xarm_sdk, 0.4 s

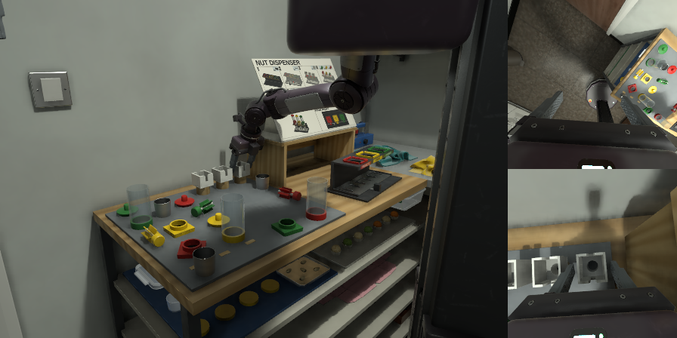R 464 -571 67, 34 -18 -92, -48 -88 0, 68. L 519 202 458, 0 0 -100, 0 -100 0, 110. Base. Camera 27 487 411, 33 -90 -30, -94 -34 -1
right.set_servo_cartesian([464.3, -571.1, 67.2, -179.8, -22.9, -28.5])
right.set_gripper_position(522)
left.set_servo_cartesian([519.5, 201.7, 457.9, -180.0, 0.0, 0.0])
left.set_gripper_position(850)
base.move(0.0, 0.0, 0.0)

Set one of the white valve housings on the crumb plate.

right.set_servo_cartesian([463.8, -571.3, 67.2, -180.0, -23.0, -28.4])
right.set_gripper_position(306)
left.set_servo_cartesian([519.6, 201.6, 457.9, -180.0, 0.1, 0.0])
base.move(0.1, 0.0, 0.0)
